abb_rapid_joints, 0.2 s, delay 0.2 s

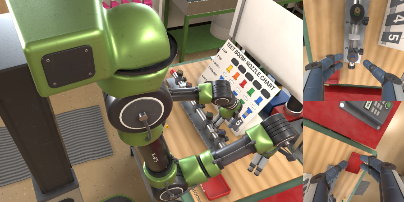R joints 13 8 111 17 -92 150, 513 -300 1090, -15 -6 -99, -92 -37 16, 30, tips 0 -23 145, 12 24 147, -12 24 147. L joints -33 20 81 -18 -65 -152, 574 -69 1020, 0 0 -100, 99 -14 0, 47, tips 0 32 145, 12 -33 146, -12 -33 146. Torso joints 816. Base. Camera -74 -560 1904, 35 61 -70, 88 -47 3
T_ROB_R: MoveAbsJ [12.9,8.1,110.7,17.0,-92.4,150.0], vmax, fine, tool0;
T_ROB_R: g_MoveTo 29.9;
T_ROB_R: Set_thumb [0.0,-23.4,145.5];
T_ROB_R: Set_index [11.5,23.6,146.5];
T_ROB_R: Set_middle [-11.5,23.6,146.5];
T_ROB_L: MoveAbsJ [-33.5,19.7,81.1,-17.8,-64.5,-152.0], vmax, fine, tool0;
T_ROB_L: g_MoveTo 47.3;
T_ROB_L: Set_thumb [0.0,31.8,145.2];
T_ROB_L: Set_index [11.5,-32.6,146.3];
T_ROB_L: Set_middle [-11.5,-32.6,146.3];
Set_torso [815.7];
Set_base [0.0,0.0,0.0];

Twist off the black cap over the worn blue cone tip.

T_ROB_R: g_MoveTo 23.2;
T_ROB_R: Set_thumb [0.0,-20.0,144.7];
T_ROB_R: Set_index [11.5,20.8,146.3];
T_ROB_R: Set_middle [-11.5,20.8,146.3];
T_ROB_L: MoveAbsJ [-33.5,19.5,77.0,-18.5,-60.5,-150.5], vmax, fine, tool0;
T_ROB_L: g_MoveTo 32.6;
T_ROB_L: Set_thumb [0.0,24.4,145.0];
T_ROB_L: Set_index [11.5,-24.5,146.4];
T_ROB_L: Set_middle [-11.5,-24.5,146.4];
